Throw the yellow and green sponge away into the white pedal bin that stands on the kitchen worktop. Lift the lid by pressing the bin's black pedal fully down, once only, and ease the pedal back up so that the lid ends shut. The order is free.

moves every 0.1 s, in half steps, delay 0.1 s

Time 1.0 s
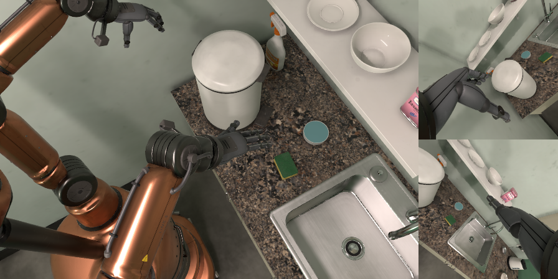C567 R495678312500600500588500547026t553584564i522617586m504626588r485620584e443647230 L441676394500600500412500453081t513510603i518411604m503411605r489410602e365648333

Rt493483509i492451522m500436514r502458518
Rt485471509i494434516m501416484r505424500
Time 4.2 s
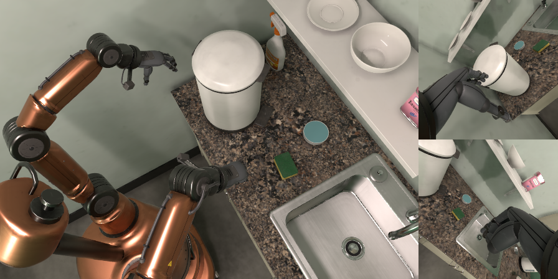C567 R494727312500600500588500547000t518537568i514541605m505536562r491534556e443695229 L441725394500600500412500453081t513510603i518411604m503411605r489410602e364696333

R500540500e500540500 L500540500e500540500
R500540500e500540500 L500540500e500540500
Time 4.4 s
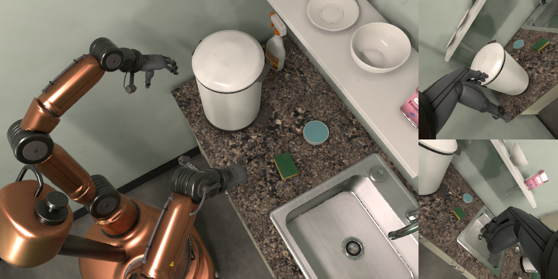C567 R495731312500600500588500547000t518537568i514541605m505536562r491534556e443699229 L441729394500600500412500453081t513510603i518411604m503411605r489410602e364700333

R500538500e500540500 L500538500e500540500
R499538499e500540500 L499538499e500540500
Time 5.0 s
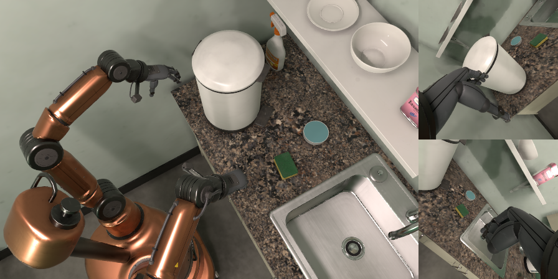C567 R494744312500600500588500547000t518537568i514541605m505536562r491534556e443712229 L441742394500600500412500453081t513510603i518411604m503411605r489410602e365713333

R500508500e500514500 L500510500e501514501
hold
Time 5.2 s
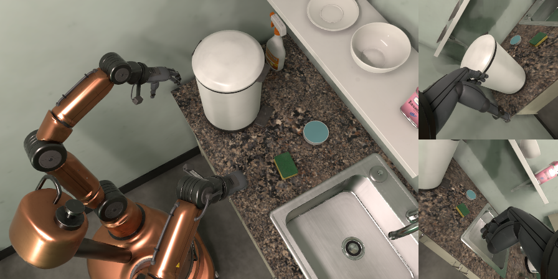C567 R495745312500600500588500547000t518537568i514541605m505536562r491534556e443714230 L441744394500600500412500453081t513510603i518411604m503411605r489410602e365715333

hold
hold
hold
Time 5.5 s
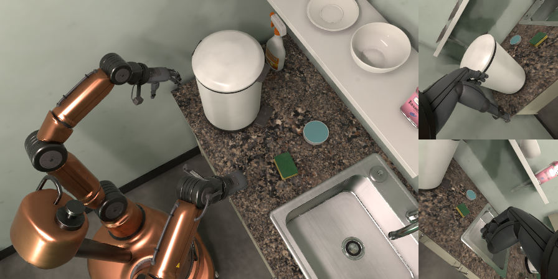C567 R494745312500600500588500547000t518537568i514541605m505536562r491534556e443714230 L441744394500600500412500453081t513510603i518411604m503411605r489410602e365715333

R511508494501498499500 L516512479
R521516490504494496500 L536524456500502500500
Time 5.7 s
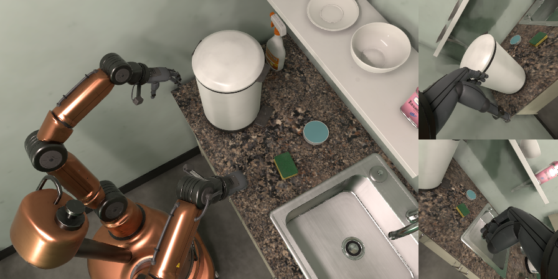C567 R495746312500600500588499547000t518537568i514541605m505536562r491534556e443714229 L442745392500600500412500453081t513510603i518411604m503411605r489410602e364715333

R527520485504492493500 L553532440500504500500
R531522483504492493500 L561538431500504500500
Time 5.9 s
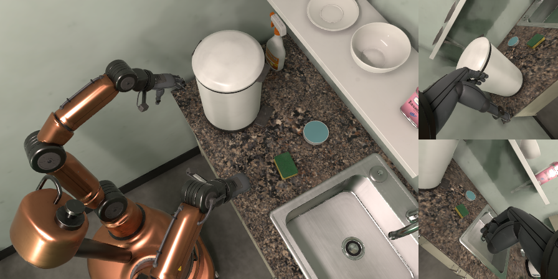C567 R498748310503600502587496550000t518537568i514541605m505536562r491534556e443714227 L448748386500600500411500454081t513510603i518411604m503411605r489410602e364715332

R535526485506492492500 L563542430500504500500
R538528482509490492500 L563544430500504500500
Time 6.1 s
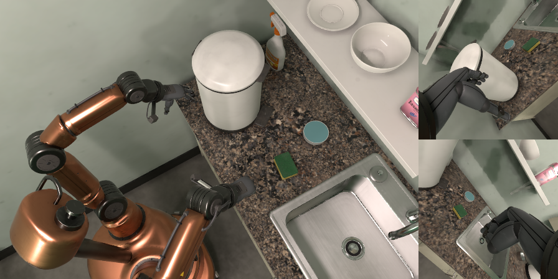C567 R502751308506600504585493552000t518537568i514541605m505536562r491534556e442714225 L455753378500600500410500456081t513510603i518411604m503411605r489410602e365715332

R541528479509488492500 L563544427500504500500
R544528479507490490500 L564544425500504500500
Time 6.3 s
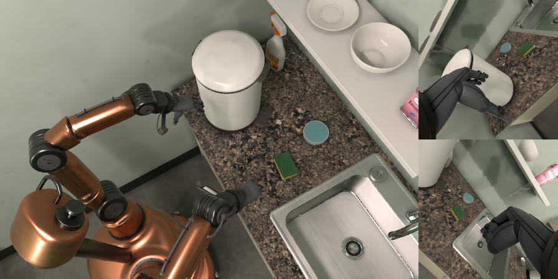C567 R507754306509599508582488556000t518537568i514541605m505536562r491534556e442715223 L462758370500600500410500457081t513510603i518411604m503411605r489410602e367715333

R544530482507490490500 L566542430
R543530480507488490500 L568542433499504499500
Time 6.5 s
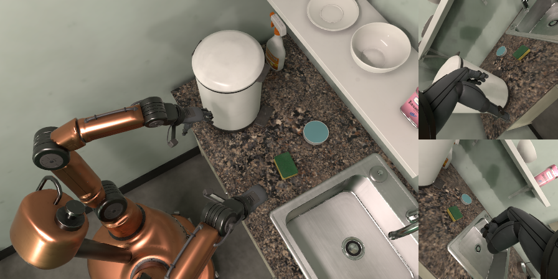C567 R512757304512599511579484559000t518537568i514541605m505536562r491534556e442715221 L469763362499600500409500458081t513510603i518411604m503411605r489410602e371715336

R543530480507488490500 L573544437499504499500
R544530479509490489500 L575548443500504500500
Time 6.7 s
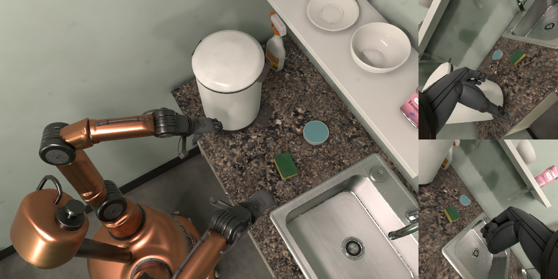C567 R517761302515598514576480562000t518537568i514541605m505536562r491534556e443715220 L477767355500600500409500459081t513510603i518411604m503411605r489410602e377715339

R543530481509492489500 L584550454500504500500
R544530482507496490500 L588550467499504499500
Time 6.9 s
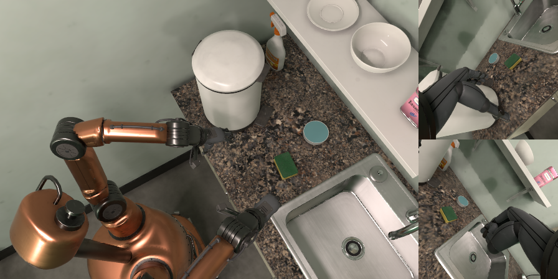C567 R522764300519597518573474563000t518537568i514541605m505536562r491534556e443716220 L486773350499600500408499461081t513510603i518411604m503411605r489410602e386717344

R545532483507502490500 L588554478
R544532485507504490500 L589560491501504499500
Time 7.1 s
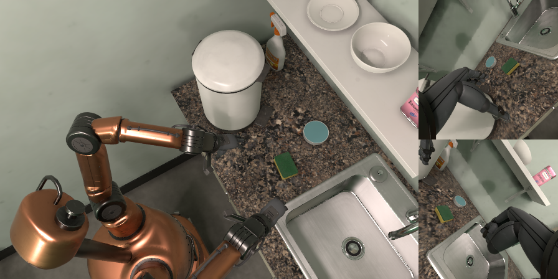C567 R527767298522595520572470562000t518537568i514541605m505536562r491534556e445716221 L496779347500600499408499462081t513510603i518411604m503411605r489410602e396720348

R544530482507504490500 L589560502501504499500
R544530479509504492500 L590558509500504500500
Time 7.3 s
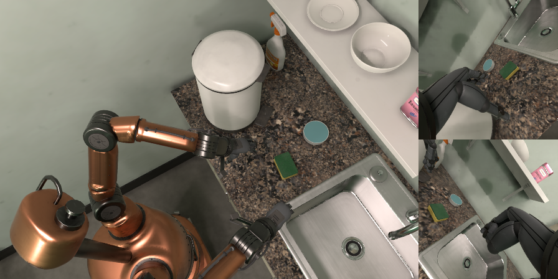C567 R532771297526594522572466561000t518537568i514541605m505536562r491534556e447716222 L505786347500600500407500463081t513510603i518411604m503411605r489410602e407724350

R541532479509504492500 L590558518500504500500
R543530480507506490500 L589558522
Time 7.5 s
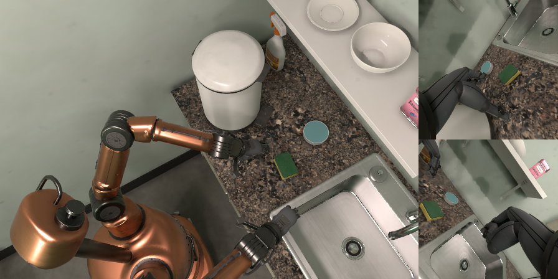C567 R536774294529592525572462558000t518537568i514541605m505536562r491534556e449717222 L516792349499600500406499465081t513510603i518411604m503411605r489410602e417730352

R541530482507506490500 L586558522500504497500
R538530482506504492500 L585558518e578572508
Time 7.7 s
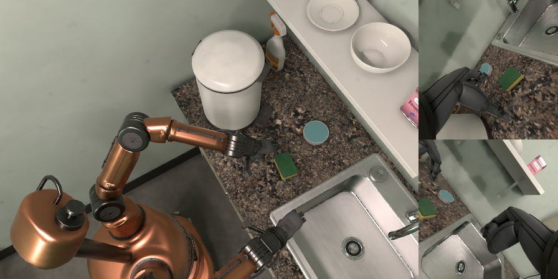C567 R541777293534590526571457556000t518537568i514541605m505536562r491534556e452718223 L525799351499600500406499466081t513510603i518411604m503411605r489410602e426737353

R534524483506504492500 L576562515501502499500
R531520486506504492500 L568566509
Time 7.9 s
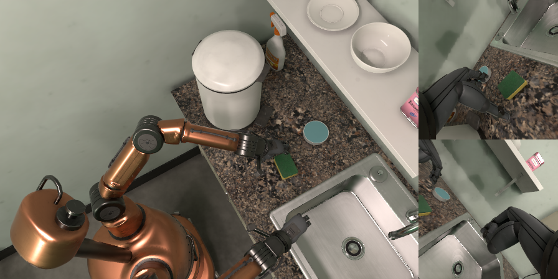C567 R545780291537589528571454554000t518537568i514541605m505536562r491534556e455720223 L534805353499600500406499467081t513510603i518411604m503411605r489410602e434745353

R526518489504502493500 L554560500
R520514489504502496500 L537548495
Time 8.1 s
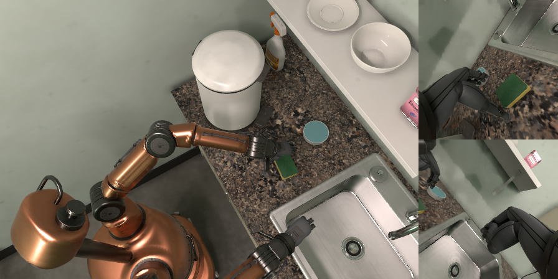C567 R549782290539587529570451552000t518537568i514541605m505536562r491534556e457721223 L540812353499600500406499467081t513510603i518411604m503411605r489410602e441752351

R510508493 L518526496
L504508499
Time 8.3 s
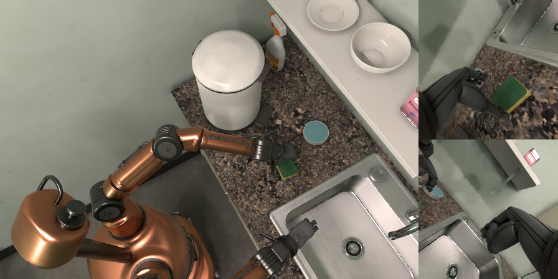C567 R550784289540587530570450551000t518537568i514541605m505536562r491534556e458721223 L543816353500600500406500467081t513510603i518411604m503411605r489410602e443755350

R499498501
hold
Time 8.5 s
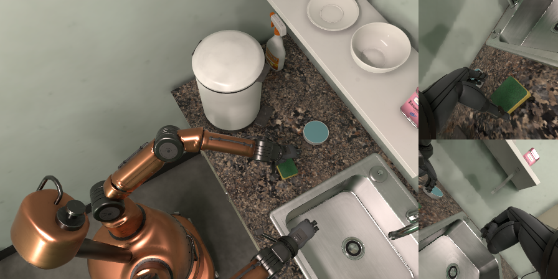C567 R550783289540587530570450551000t518537568i514541605m505536562r491534556e458721223 L543816353500600500406500467081t513510603i518411604m503411605r489410602e443755350

L500498500
hold
L500512500
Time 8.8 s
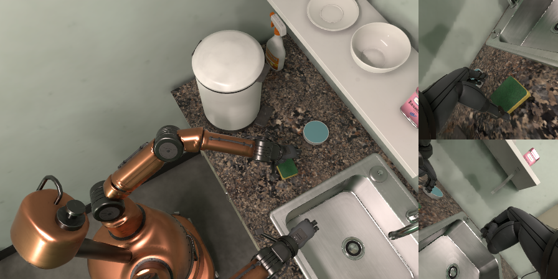C567 R550784289540587530570450551000t518537568i514541605m505536562r491534556e458721223 L543816353500600500406500467081t513510603i518411604m503411605r489410602e443755350

L500536497
L503556497
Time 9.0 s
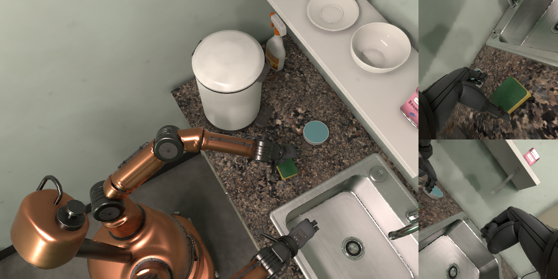C567 R550783289540587530570450551000t518537568i514541605m505536562r491534556e458721223 L543818352500600500406500467081t513510603i518411604m503411605r489410602e444756350

L504564499
L503560500
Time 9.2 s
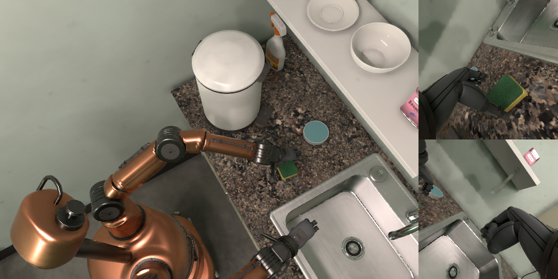C567 R550784289540587530570450551000t518537568i514541605m505536562r491534556e458721223 L543825352500600500406500467081t513510603i518411604m503411605r489410602e445759350

L503548500
L501530499
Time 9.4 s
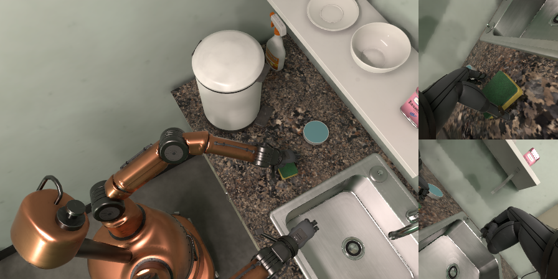C567 R550784289540587530570450551000t518537568i514541605m505536562r491534556e458721223 L544831352500600500406500467081t513510603i518411604m503411605r489410602e447761350

L501514499
hold
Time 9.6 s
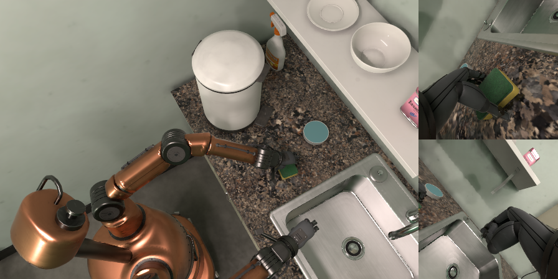C567 R550784289540587530570450551000t518537568i514541605m505536562r491534556e458721223 L544834352500600500406500467081t513510603i518411604m503411605r489410602e447762350

hold
hold
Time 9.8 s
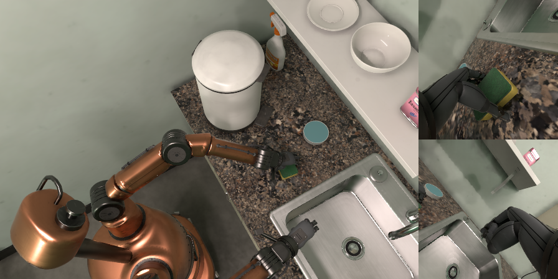C567 R550784289540587530570450551000t518537568i514541605m505536562r491534556e458721223 L544834352500600500406500467081t513510603i518411604m503411605r489410602e447762350

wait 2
L499496499
hold
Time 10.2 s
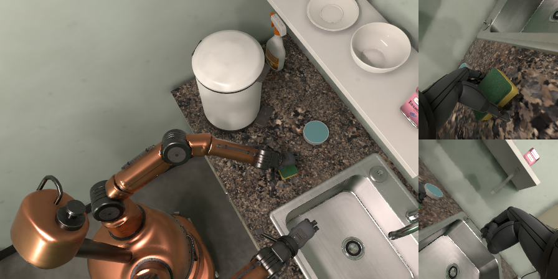C567 R550784289540587530570450551000t518537568i514541605m505536562r491534556e458721223 L544834352500600500406500467081t513510603i518411604m503411605r489410602e447762350

hold
hold
Lt500489501i500511501m500512500r500512500
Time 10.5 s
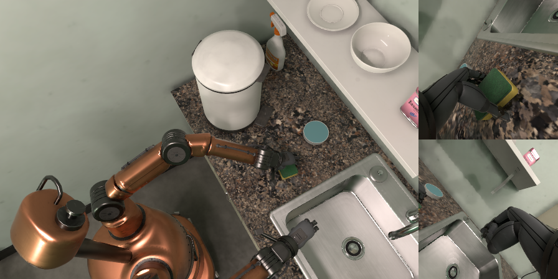C567 R550784289540587530570450551000t518537568i514541605m505536562r491534556e458721223 L544834352500600500406500467081t513510603i518411604m503411605r489410602e447762350

Li500512501
Lt500487500i500512500m500512500r500511500
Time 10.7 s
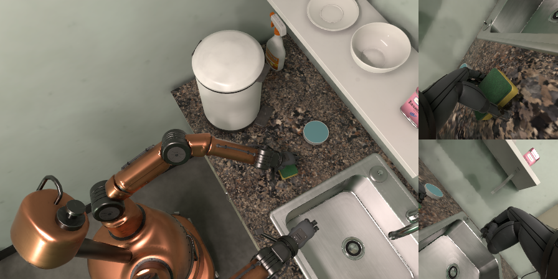C567 R550784289540587530570450551000t518537568i514541605m505536562r491534556e458721223 L544834352500600500406500467069t513502605i518421606m503420605r490419602e447762350

Lt500489500i500510500m500510500r500510500
Lt500495500i500502500m500502500r500507500
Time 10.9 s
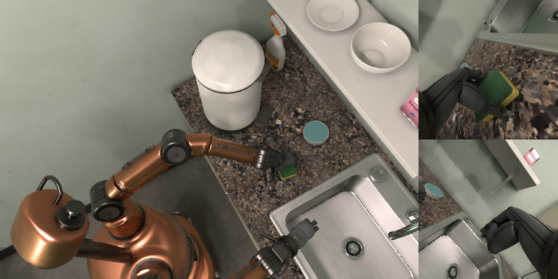C567 R550784289540587530570450551000t518537568i514541605m505536562r491534556e458721223 L544834352500600500406500467059t513497604i518425605m503425605r490425602e447762350

Lt500490500i500506500m500504499r500507500
Lt500486500i500507500m500504500r500505500
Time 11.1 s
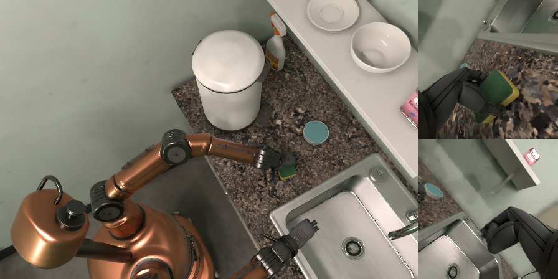C567 R550784289540587530570450551000t518537568i514541605m505536562r491534556e458721223 L544834352500600500406500467057t513495604i518426605m503426605r489428602e447762350

hold
L499488501t500488499i500507500m500504500r500505500
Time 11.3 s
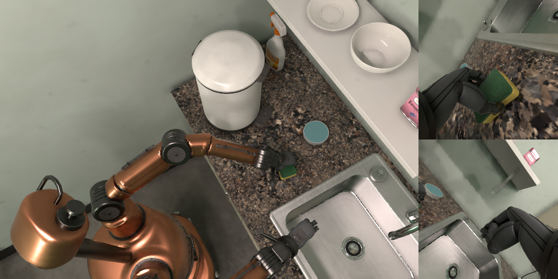C567 R550784289540587530570450551000t518537568i514541605m505536562r491534556e458721223 L544834352500600500406500467050t513491605i518429605m503428605r489429602e447762350

L499468501t500489499i500507500m500505500r500506500
R496502513500498500500 L499444501m500505499
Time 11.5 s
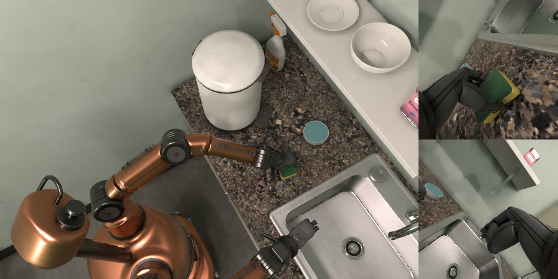C567 R550784289540587530570450551000t518537568i514541605m505536562r491534556e458721223 L544831352500600500406500467046t513489605i518431606m503430605r489431603e447760350

R487510538500496500500 L497424503t500493499r500506500e483476508
R481516564500494500500 L490408510501498499500t499495500
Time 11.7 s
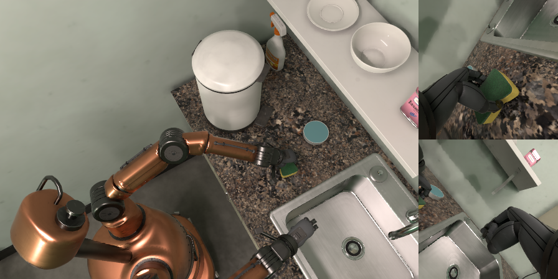C567 R549785292539587530569450552000t518537568i514541605m505536562r491534556e459721225 L544823352500600500406500467044t514489604i517432606m503432605r489433603e445758351

R477522582500490500500 L480398517504494496500t499496500i500503500m500502500r500505499
R475522589500490500500 L474396520507492493500t499496500
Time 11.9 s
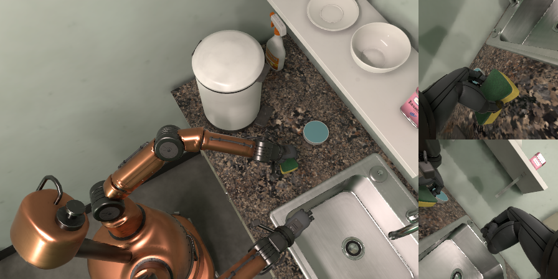C567 R546787302538587532567450555000t518537568i514541605m505536562r491534556e461721230 L542812354502600502406502465046t513490605i517432606m503432605r489434603e441752351

R475524595501490501500 L470400524509488492500t499496499i500502499
R474524599501488501500 L469404528510486490500m500501500
